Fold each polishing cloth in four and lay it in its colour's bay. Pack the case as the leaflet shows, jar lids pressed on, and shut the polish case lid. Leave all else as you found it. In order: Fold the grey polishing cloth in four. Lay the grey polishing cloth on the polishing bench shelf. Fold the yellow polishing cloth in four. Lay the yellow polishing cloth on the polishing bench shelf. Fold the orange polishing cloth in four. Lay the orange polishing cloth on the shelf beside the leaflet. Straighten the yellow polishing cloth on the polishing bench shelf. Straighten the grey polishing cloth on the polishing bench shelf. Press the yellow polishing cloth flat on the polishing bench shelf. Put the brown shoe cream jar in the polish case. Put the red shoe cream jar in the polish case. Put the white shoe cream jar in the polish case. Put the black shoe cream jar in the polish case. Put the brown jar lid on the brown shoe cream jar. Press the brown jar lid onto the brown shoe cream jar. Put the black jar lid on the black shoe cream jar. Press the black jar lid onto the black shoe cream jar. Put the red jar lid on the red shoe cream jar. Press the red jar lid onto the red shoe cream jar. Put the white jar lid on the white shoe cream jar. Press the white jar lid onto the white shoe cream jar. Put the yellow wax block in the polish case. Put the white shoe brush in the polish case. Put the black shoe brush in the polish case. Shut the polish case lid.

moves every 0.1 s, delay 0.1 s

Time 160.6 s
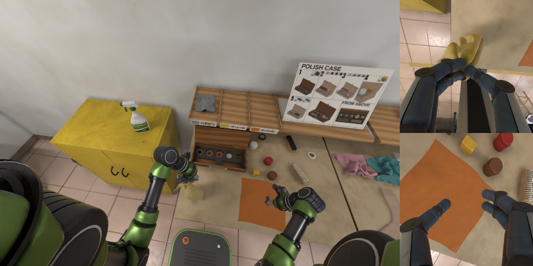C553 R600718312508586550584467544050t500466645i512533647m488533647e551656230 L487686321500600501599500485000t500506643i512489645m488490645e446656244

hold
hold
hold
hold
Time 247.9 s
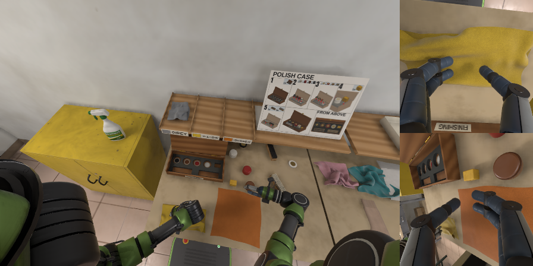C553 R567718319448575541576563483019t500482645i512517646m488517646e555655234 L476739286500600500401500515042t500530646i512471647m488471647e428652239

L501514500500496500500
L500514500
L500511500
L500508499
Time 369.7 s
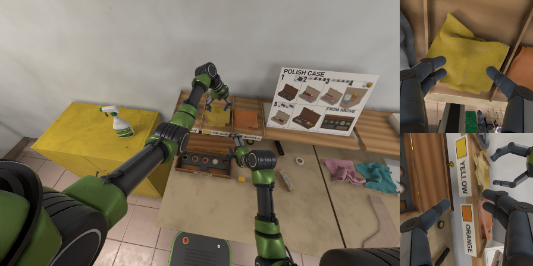C553 R542664360472537589506409540053t500465645i512534647m488534647e561656237 L526656411501600504600500495065t500542645i512460646m488459646e479610328

L501513500498500500500
L501514500498500500500
L500514499498500501500
L500511499
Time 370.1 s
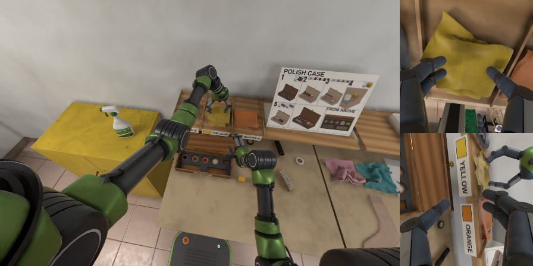C553 R542664360472537589506409540053t500465645i512534647m488534647e561656237 L527660412500600502600500495065t500542645i512460646m488459646e479608330

L500508499499500500500
L500505498
hold
L499500496
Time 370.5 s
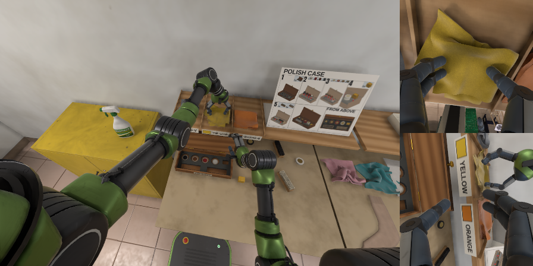C553 R542664360472537589506409540053t500465645i512534647m488534647e561656237 L527664412500600500600500495065t500542645i512460646m488459646e480606331

L498499494
L497499491
L497499488
L497499487
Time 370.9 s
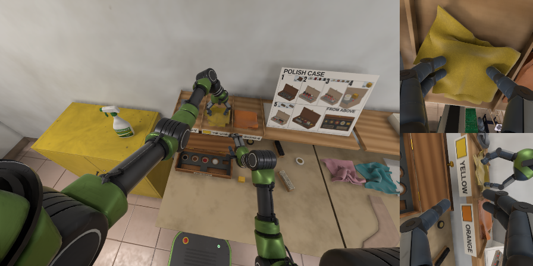C553 R542664360472537589506409540053t500465645i512534647m488534647e561656237 L527664411500600501600500495065t500542645i512460646m488459646e479608330

L497500486
L497499486
L497500486
L497499487
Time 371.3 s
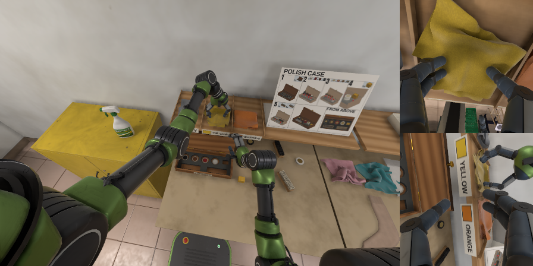C553 R542664360472537589506409540053t500465645i512534647m488534647e561656237 L526664407500600501600500495065t500542645i512460646m488459646e478614326

L497500486
L497499488
L497500490
hold
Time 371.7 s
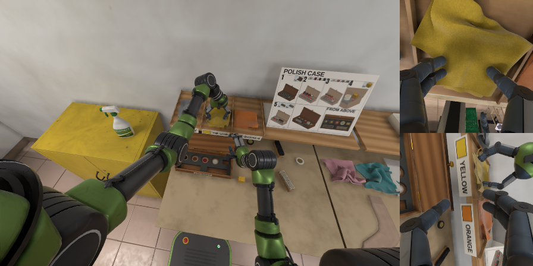C553 R542664360472537589506409540053t500465645i512534647m488534647e561656237 L525664403500600501600500495065t500542645i512460646m488459646e477619323

hold
hold
hold
L500495500
L500490501
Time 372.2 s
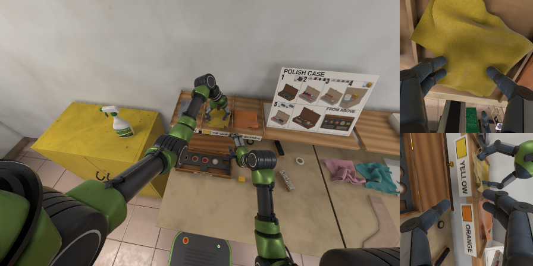C553 R542664360472537589506409540053t500465645i512534647m488534647e561656237 L525664402500600500600500495065t500542645i512460646m488459646e477620322

L500488504
L501488508
L502491513
L503494518
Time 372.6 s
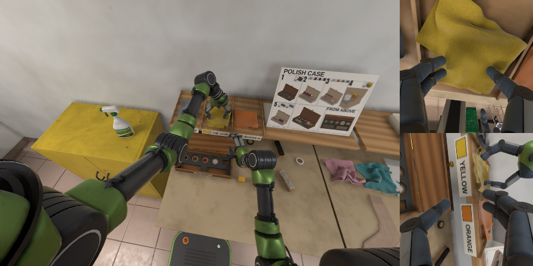C553 R542664360472537589506409540053t500465645i512534647m488534647e561656237 L525662403500600500600500495065t500542645i512460646m488459646e478618323

L503498519
L503501518
L503506513
L502510508
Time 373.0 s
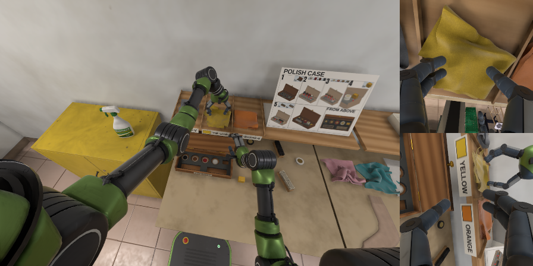C553 R542664360472537589506409540053t500465645i512534647m488534647e561656237 L526660409500600500600500495065t500542645i512460646m488459646e479610329

L501512503
L500511500
L499507499
hold
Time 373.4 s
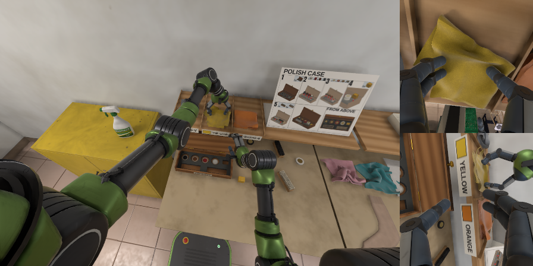C553 R542664360472537589506409540053t500465645i512534647m488534647e561656237 L527664412500600500600500495065t500542645i512460646m488459646e480605331

hold
hold
hold
L498502496
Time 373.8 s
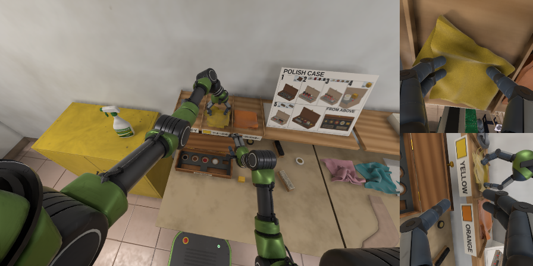C553 R542664361472537589506409540053t500465645i512534647m488534647e561656237 L527664413500600501600500495065t500542645i512460646m488459646e480605332

L498502493m500499501
L497502489i500499500
L497502486
L497502484
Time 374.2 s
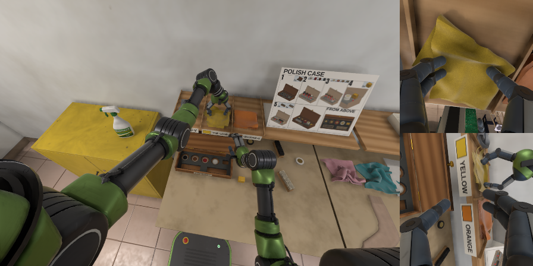C553 R542664361472537589506409540053t500465645i512534647m488534647e561656237 L527664411500600501600500495065t500542645i512459646m488459646e479607330

L497503483t500501500
L497503483
L496503483
L496502486
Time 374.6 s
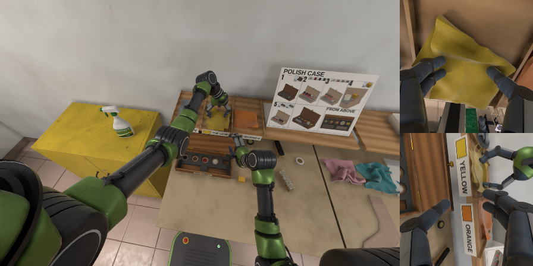C553 R542664360472537589506409540053t500465645i512534647m488534647e561656237 L526664407500600501600500495066t500542645i512459646m488459647e479614326

L497502488
hold
hold
hold
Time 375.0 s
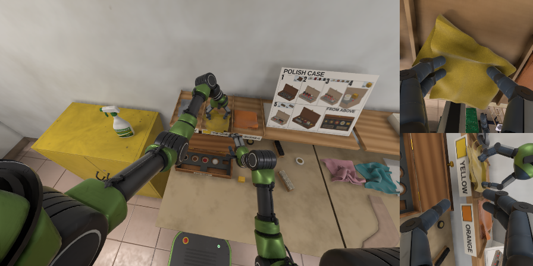C553 R542664360472537589506409540053t500465645i512534647m488534647e561656237 L526664404500600501600500495066t500543645i512459646m488459647e478618323

hold
R499501501 L498502495t500500501
R499503503501500500500 L498502493
R499504506 L497502491t500499500
R499505507502499500500 L497502489
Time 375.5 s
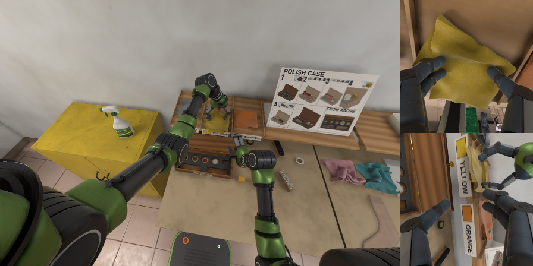C553 R541664361472537589506409540053t500465645i512534647m488534647e561656237 L526664403500600501600500495067t500543646i512459646m488459647e478619323

R498506509 L497502487
R498507509 L497501486
R498506510501500500500 L497502486
R498506509501500499500 L497502487
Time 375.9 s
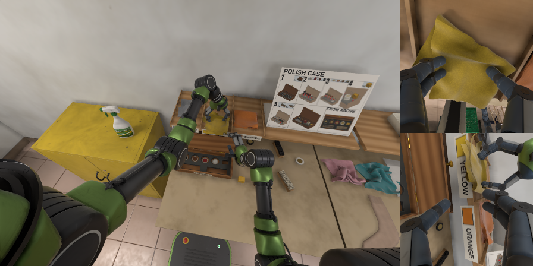C553 R541666364472536589506408539053t500465645i512534647m488534647e561656239 L525664400500600501600500495066t500542646i512459646m488459647e477622320

R498506510502500499500 L497502487
R499506510 L497502487
R499506508 L497502488
R499504506501500500500 L497502491t500501500
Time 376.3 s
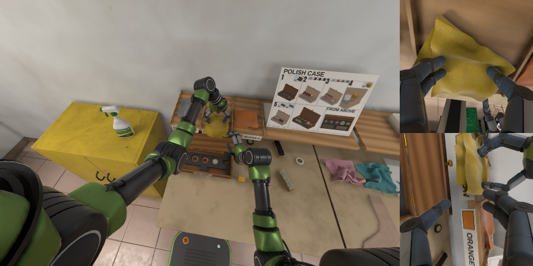C553 R541668367472535590505407537053t500465645i512534647m488534647e560656241 L524664397500600501600500495066t500542646i512459646m488459647e476625318

L498502493
R500501501
hold
hold
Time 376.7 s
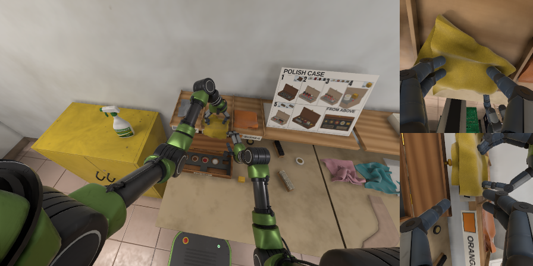C553 R540669369472534590505407537053t500465645i512534647m488534647e560656242 L524664395500600501600500495066t500542645i512459646m488459647e476627316

hold
R498499501
R497500504
R495500507 L499502498
R494500509
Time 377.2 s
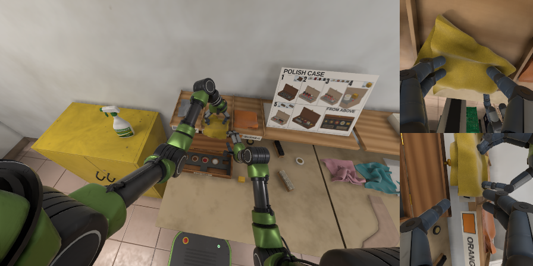C553 R540669370472534590505407537053t500465645i512534647m488534647e560656243 L524664395500600501600500495066t500542645i512459646m488459647e476627316

R493499510
R493499511
R494499511
R496499512
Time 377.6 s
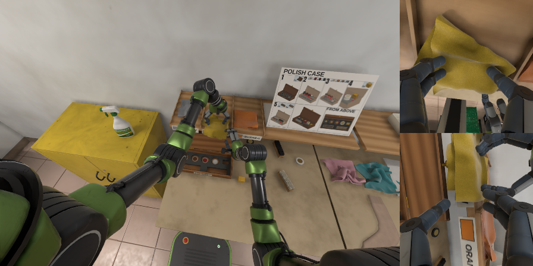C553 R538670374472534590505407537053t500465645i512534647m488534647e560656246 L524664395500600501600500495066t500542645i512459646m488459647e476627316

R498498512
R498499511
R498498510
R498496509 Lm500500499
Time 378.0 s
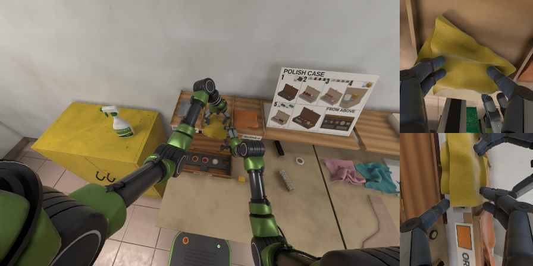C553 R537669378472534590505407537053t500465645i512534647m488534647e560656250 L524664395500600501600500495066t500542645i512459646m488459647e476627316

R499494507
R499490504
R499488501 Lt500499500m500500501
R500486499
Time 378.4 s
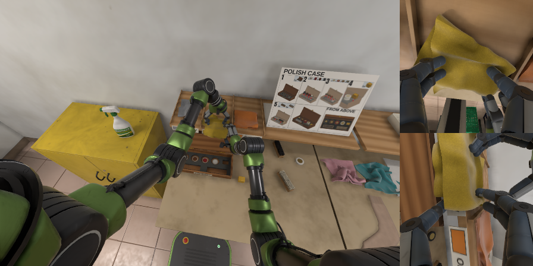C553 R537667380472534590505407537053t500464645i512534647m488534647e560655253 L524664395500600501600500495066t500542645i512459646m488459646e476627316

R500485499
R500486499
R499488499
R499491498t500502500
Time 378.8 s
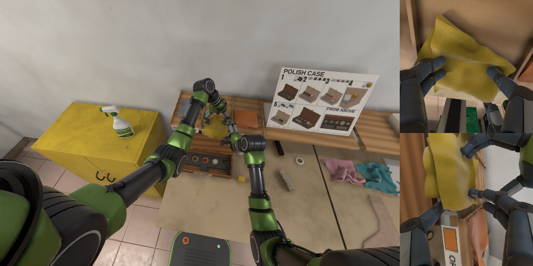C553 R537664380472534590505407537054t500464645i512534647m488534647e559655254 L524664395500600501600500495066t500542645i512459646m488459646e476627316

hold
Rt500501500
hold
Rt500499500
hold
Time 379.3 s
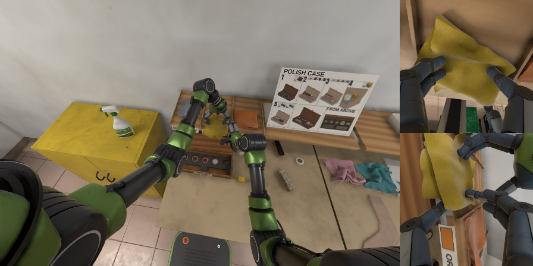C553 R537661380472534590505407537053t500465645i512534647m488534647e559655255 L524664395500600501600500495066t500542645i512459646m488459646e476627316

hold
Rt500505500i500495500m500495500
hold
Rt500505500i500495500m500495500
Rt500505500i500495500m500495500
Rt500505500i500495500m500495500
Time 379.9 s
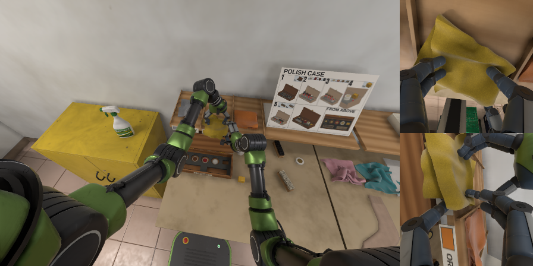C553 R537662379472534590505407537045t500468646i512530647m488530647e559655254 L524664395500600501600500495066t500542645i512459646m488459646e476627316

Rt500505500i500495500m500495500
Rt500506500i500495500m500495500
Ri500495500m500495500
Rt500506499i500495500m500495500
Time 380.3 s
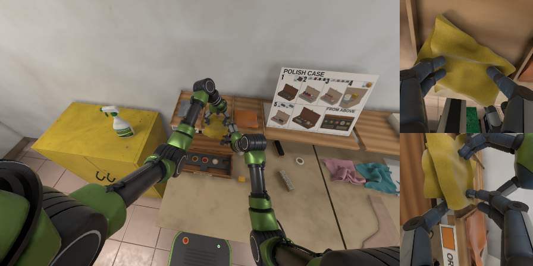C553 R537662379472534590505407537037t500470646i512524647m488524647e559655255 L524664395500600501600500495066t500542645i512459646m488459646e476627316

Rt500507499i500495500m500495500
Ri500495500m500495500
Ri500495500m500495500
Ri500495500m500495500
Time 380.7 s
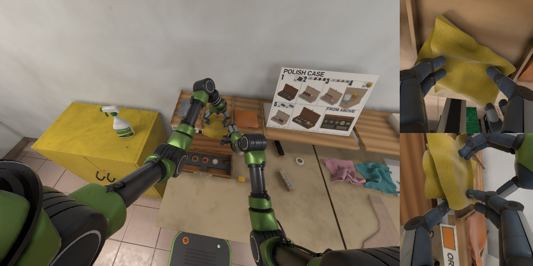C553 R537662379472535589505407537030t500472646i512519647m488519647e559655255 L524664395500600501600500495066t500542645i512459646m488459646e476627316

Rt500506500i500495500m500495500 Lt500500501m500500501
Ri500495500m500495500
Rt500506499i500495500m500495500
Rt500508499i500495500m500495500 Lt500500499
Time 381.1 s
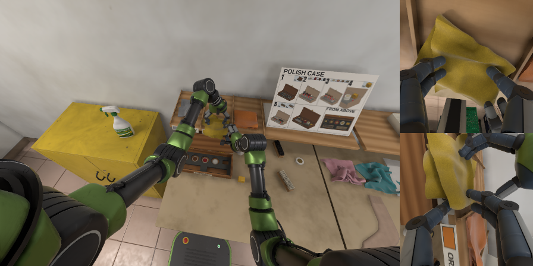C553 R537662379472535589505407538023t500472647i512513647m488513647e559655255 L524664395500600501600500495066t500542646i512459646m488459647e476627317

Ri500495500m500495500 Lt500500499
Ri500495500m500495500
Rt500508499i500495500m500495500
Ri500495500m500495500
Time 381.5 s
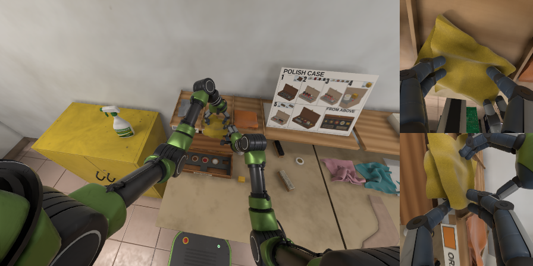C553 R537662379472535589505408538018t500474647i512508647m488508647e559655255 L524664395500600501600500495066t500542645i512459646m488459647e476627317

Ri500494500m500494500
R499498503t500508499i500494500m500494500
hold
R499499503t500509499
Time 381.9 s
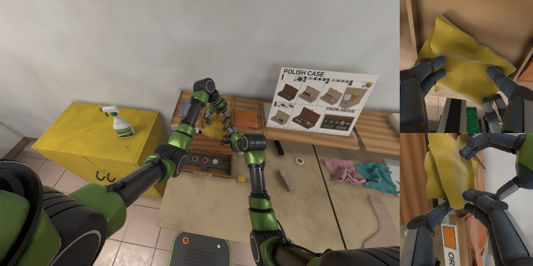C553 R537662379472535589505408538010t500474647i512502647m488502647e559655255 L524664395500600501600500495066t500542645i512459646m488459647e476627317

hold
R498499503
Rt500509499 Lm500500499
hold
R498498504t500509499
R498498504t500510498
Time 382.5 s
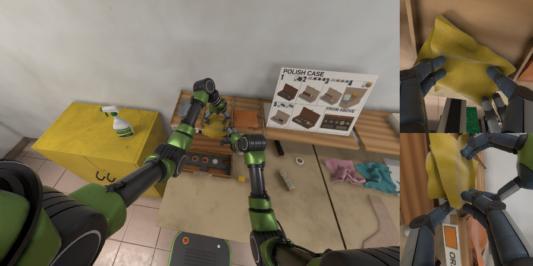C553 R537663379472535589505408538006t500477647i512500647m488500647e559655255 L524664395500600501600500495066t500542645i512459646m488459646e476627317

R497498504
R497499504t500511498 Lm500501501
hold
hold
R497498505t500510498 Lt500501501
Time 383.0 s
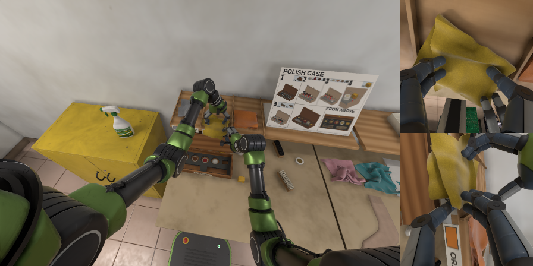C553 R536663379472535589505408538003t500479647i512500647m488500647e559655255 L524664395500600501600500495066t500542645i512459646m488459646e476627317

hold
Rt500510498
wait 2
R498497503t500510498
R498497502
R499495500 Lt500500499
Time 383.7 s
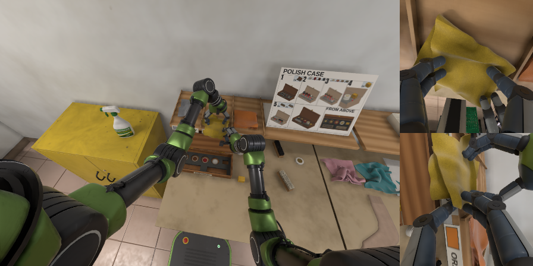C553 R536663379472535589505408538001t500482647i512500647m488500647e559655255 L524664395500600501600500495066t500542646i512459646m488459647e476627317

R499494498t500510498
R499493497t500509499
R499494493t500503499i500499499m500499499
R499493494t500507497i500496498m500495498
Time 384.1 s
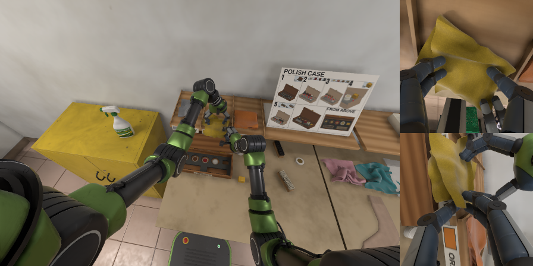C553 R536662378472534590505407537000t500488647i512501648m488502648e559655253 L524664395500600500600500495066t500542645i512459646m488460646e476627316

R499493496t500511495i500492496m500492496
Rt500513494i500491495m500491495 Lm500499500
Lm500499501
Lt500500501
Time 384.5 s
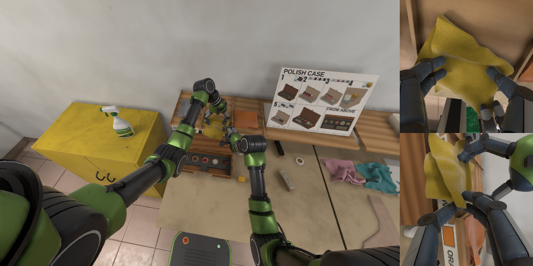C553 R536660377472534590505407537000t500489646i512501647m488501647e559655253 L524664395500600500600500495066t500542645i512459646m488459646e476627316

R500499498
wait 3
Lm500499500
Lt500501500
hold
hold
L498491498502501500500t500495500i500505500m500505500
R500498498 L497480497505502500500
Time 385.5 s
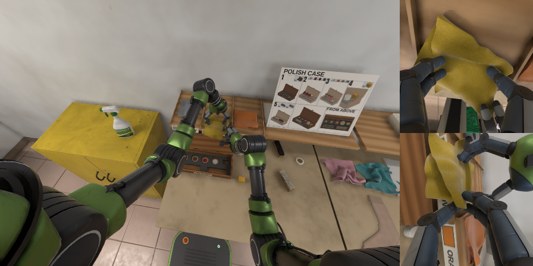C553 R536660377472534590505407537000t500489646i512501647m488501647e559655252 L524664395500600500600500495066t500542646i512459646m488459647e476627316

Rt500511495 L495472496509505500500i500505500m500505500
Rm500491496 L493471493512508501500i500501500m500501500
R499498499 L490477491513511502500t500494499i500504500m500504500
R499498499 L488483490514513504500t500498499i500501500m500502500
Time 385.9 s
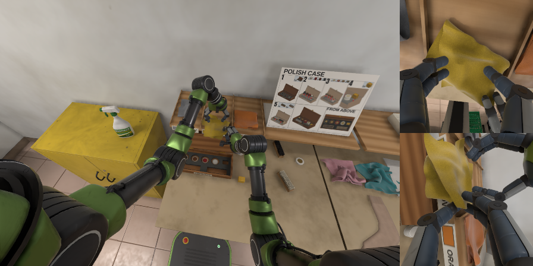C553 R536660376472534590505407537000t500490646i512501647m488501647e559655252 L523657394500600509600501490057t500537646i512463646m488464647e475629314

L487489490514515505500t500494499i500505500m500505500
R499498499 L486492491514515505500t500501500i500501500m500501500
L486494490514516505500m500499500
L486494490514516505500m500499500
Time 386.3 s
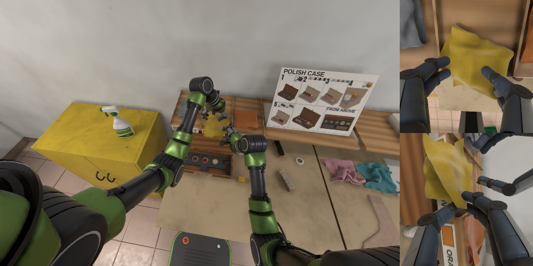C553 R536659377472534590505407537000t500490646i512501647m488501647e559655253 L519653392498597524597508475049t500533645i512466646m488467647e474634309

L486495490514516506500m500499500
R500498499 L486496490514515506500
L487496490514515506500
R500498499 L486496490514516505500
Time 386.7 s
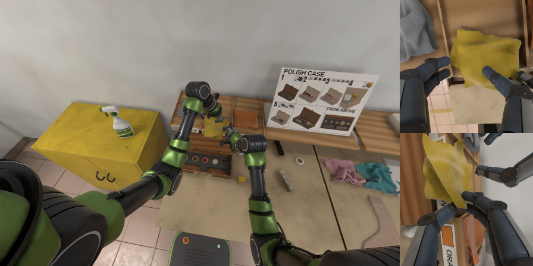C553 R536659376472534590505407537000t500490646i512501647m488501647e559655253 L515651389498592540590519461052t500535645i512466646m488466647e472639303

L486496490514516505500
L486495490514516505500
R500498499 L486495490514516506500
L486496490514516506500
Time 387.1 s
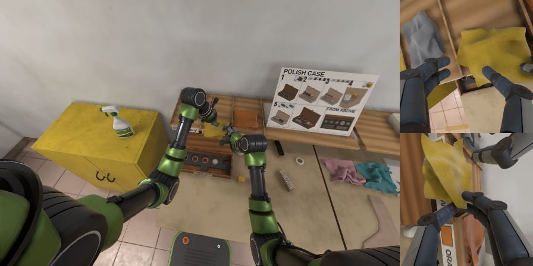C553 R536659377472534590505407537000t500490646i512501647m488501647e559655253 L510650387501584554581531450052t500535645i512466646m488466647e469643297

L486497490514515506500
R499499499 L487498490514516506500
R499499499 L489500489514516506500
L491502489513516506500
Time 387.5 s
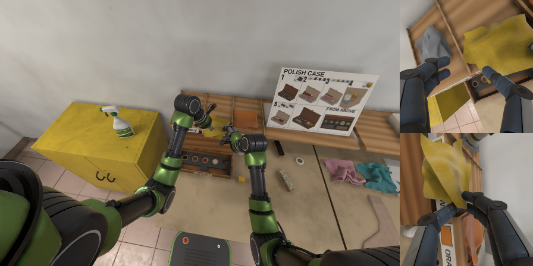C553 R536658377472534590505407537000t500490646i512501647m488501647e559655253 L506649384507575566568545442052t500535645i512466646m488466647e465647290

L493505488513517506500
L494507488512517506500
R500498499 L495509487512517507500
L496510486511517507500
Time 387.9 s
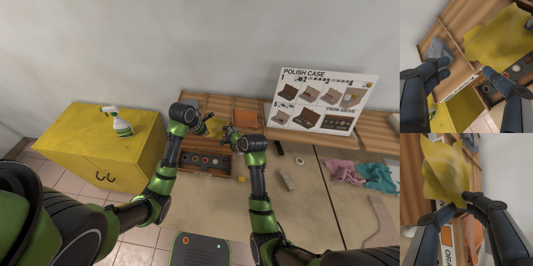C553 R536658377472534590505407537000t500490646i512501647m488501647e559655253 L504650381515565574553558438052t500535645i512466646m488466647e462651282

L497510487511517507500
L498509488511518507500
L497509488512518507500
R499498499 L497509488512518507500
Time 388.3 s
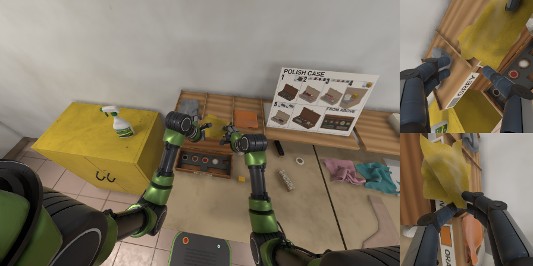C553 R536658377472534590505407537000t500490646i512501647m488501647e559655253 L503653377525558578536569437052t500535645i512466646m488466647e459653275

L496509487512517506500
L496510487511517506500
R500498499 L496510487511517507500
L498510488511517507500
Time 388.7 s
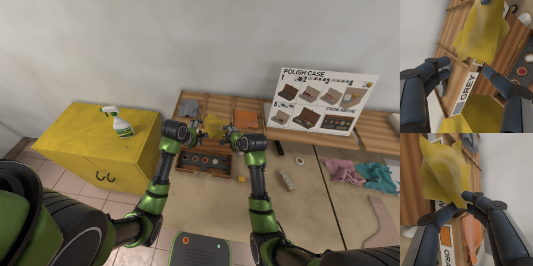C553 R536658377472534590505407537000t500490646i512501647m488501647e559655254 L503656374537550579518579442052t500535645i512466646m488466647e456655267

L500511488512517506500
L502515489512516505500
R500498499 L505520490511515504500
L509525491511513503500
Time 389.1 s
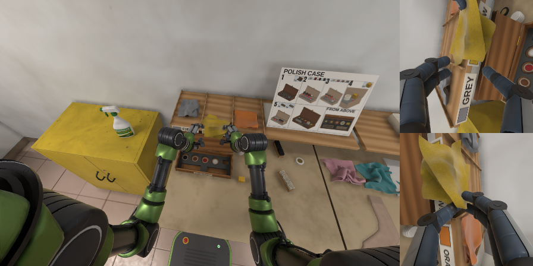C553 R536657377472534590505407537000t500490646i512501647m488501647e559655254 L503660370548543577502587450052t500535645i512466646m488466647e454656260

L512526492509509501500
L512524494507506500500
L509516495
hold
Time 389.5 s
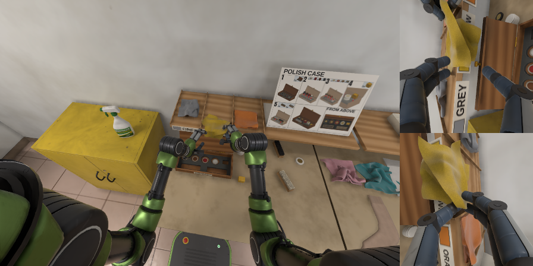C553 R536657377472534590505407537000t500490646i512501647m488501647e560655254 L506668368556536574495591460052t500535645i512466646m488466647e452656254

L502503498501501499500
hold
hold
hold
